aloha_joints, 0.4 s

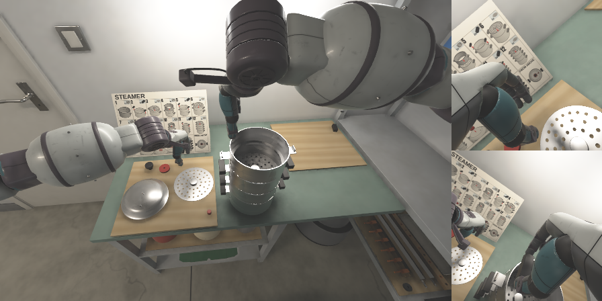R joints 108 44 -75 135 60 -102 87, 561 -77 377, 0 -2 -100, 100 -7 0, 29, tips 22 24 153, 22 90 155, 9 56 79. L joints 89 46 -87 109 40 -61 59, 711 100 105, 0 0 -100, -97 26 0, 48, tips 21 -24 154, 33 -92 155, 9 -92 154. Torso joints 496. Base. Head -8 47. Camera 184 -10 683, 68 -10 -73, -14 -99 0
[1.547, 0.799, -1.510, 1.911, 0.700, -1.070, 1.032, 0.40, 0.021, -0.024, 0.154, 0.033, -0.092, 0.155, 0.009, -0.092, 0.154, 1.883, 0.776, -1.312, 2.363, 1.042, -1.782, 1.522, 0.24, 0.022, 0.024, 0.153, 0.022, 0.090, 0.155, 0.009, 0.056, 0.079, 0.496, 0.000, 0.000, 0.000, -0.139, 0.821]

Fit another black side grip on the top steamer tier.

[1.546, 0.800, -1.510, 1.912, 0.699, -1.068, 1.032, 0.40, 0.021, -0.024, 0.154, 0.033, -0.092, 0.155, 0.009, -0.092, 0.154, 1.804, 0.784, -1.376, 2.382, 0.928, -1.713, 1.521, 0.11, 0.024, 0.048, 0.148, 0.025, 0.067, 0.149, 0.009, 0.056, 0.079, 0.496, 0.000, 0.000, 0.000, -0.140, 0.821]
